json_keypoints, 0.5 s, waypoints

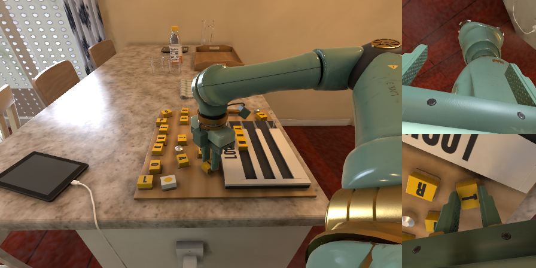R 404 -347 39, 0 0 -100, -99 14 0, 26. L 320 189 315, 0 0 -100, 0 -100 0, 110. Base. Head -45 36. Camera 155 -62 405, 57 -57 -59, -71 -71 0
{"right": {"points": [404.1, -347.7, 159.2, 427.1, -350.3, 39.2, 381.7, -344.0, 39.1]}, "left": {"points": [320.5, 188.5, 434.7, 320.3, 123.8, 314.6, 320.3, 253.8, 314.9]}, "base": [0.0, 0.0, 0.000], "head": [-0.785, 0.628]}

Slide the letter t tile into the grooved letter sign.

{"right": {"points": [422.8, -396.9, 206.5, 430.3, -401.8, 86.4, 414.3, -389.9, 86.5]}, "left": {"points": [320.6, 188.9, 434.2, 320.6, 123.9, 314.2, 320.5, 253.9, 314.3]}, "base": [-0.1, -0.5, 0.001]}
